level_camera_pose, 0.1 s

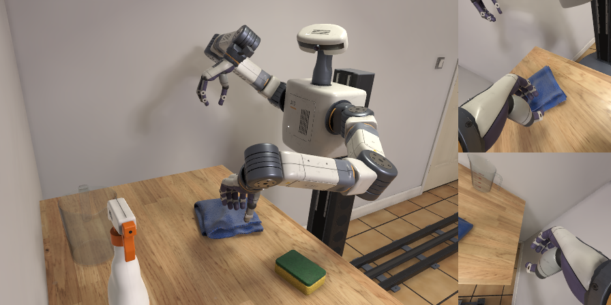R -41 254 1075, 0 100 0, -98 0 -21, 32, tips 15 23 125, 21 70 125, 4 70 125, -13 71 122, -28 73 109. L 55 440 703, -3 99 12, 29 12 -95, 33, tips 15 -23 124, 21 -70 125, 4 -70 125, -12 -71 121, -28 -73 109. Camera 521, 2 38 93, 100 -4 0
R490564519500600500402500479032t500500500i500500500m500500500r500500500l500500500 L514610426497599512529512405033t500500500i500500500m500500500r500500500l500500500

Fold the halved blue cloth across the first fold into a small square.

R490564519500600500402500478032 L512609425497599511531511406032
